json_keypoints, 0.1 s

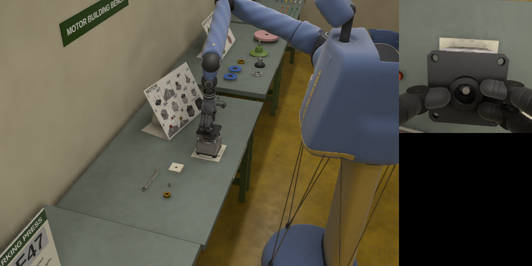R 611 -76 154, 0 -3 -100, 19 98 -3, 35, tips 0 -30 160, 15 27 161, -15 27 160. Base. Camera 417 1676 1319, 11 -82 -56, -99 -14 0
{"arm": {"points": [611.9, -72.6, 274.3, 606.1, -103.0, 155.2, 616.6, -49.0, 153.6], "thumb": [0.0, -30.3, 160.0], "index": [15.2, 27.2, 160.6], "middle": [-15.2, 27.2, 160.3]}, "base": [0.0, 0.0, 0.000]}

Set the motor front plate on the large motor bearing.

{"arm": {"points": [610.6, -72.6, 270.1, 606.5, -95.5, 150.7, 614.2, -56.0, 149.6], "thumb": [0.0, -12.4, 150.0], "index": [15.2, 13.5, 154.4], "middle": [-15.2, 13.5, 154.1]}, "base": [-0.1, -0.2, 0.000]}
